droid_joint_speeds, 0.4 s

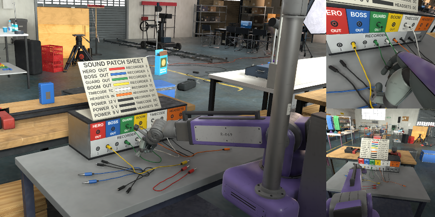R joints -26 79 42 -31 -43 88, 664 242 82, 27 38 -88, 80 -60 -1, 7, tips 18 29 104, 18 66 105, 6 36 87, -9 31 79, -18 32 70. Torso joints 654. Base. Camera -682 967 751, 81 -51 -28, -53 -85 4

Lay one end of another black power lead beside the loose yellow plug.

[-0.11, -0.01, -0.002, 0.57, 0.26, -0.89, 0.92, 0.000, 0.000, 0.000, 0.000, 0.000, 0.000, 0.000, 0.000, 0.000, 0.000, 0.000, 0.000, 0.000, 0.000, 0.000, 0.000, 0.000, 0.000, 0.000]
